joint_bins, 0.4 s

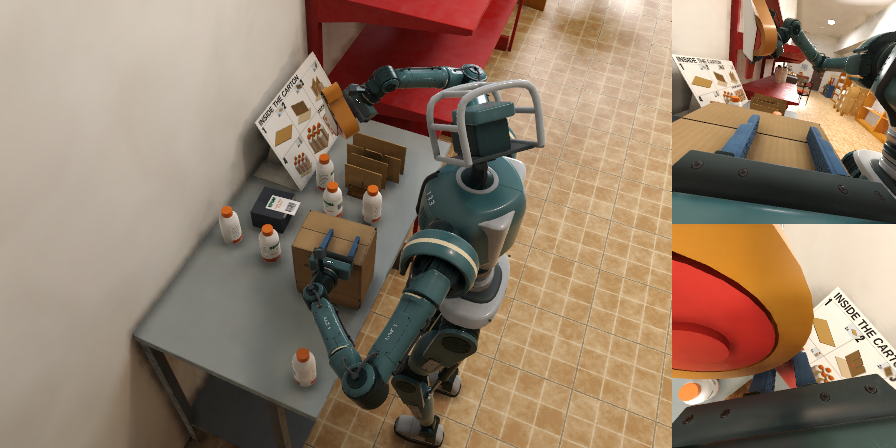R joints 73 71 -58 119 80 -63 -20, 502 -241 1177, 61 37 -70, 78 -46 43, 22. L joints 30 74 -56 123 -13 41 -107, 333 112 1105, 5 -100 -1, -100 -5 0, 66. Torso joints 484. Base. Camera -60 1055 2432, 25 -57 -78, -92 -39 -1

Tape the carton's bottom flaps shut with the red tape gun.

125 115 129 121 111 151 104 1 128 128 128 128 128 128 128 153 128 128 128 128
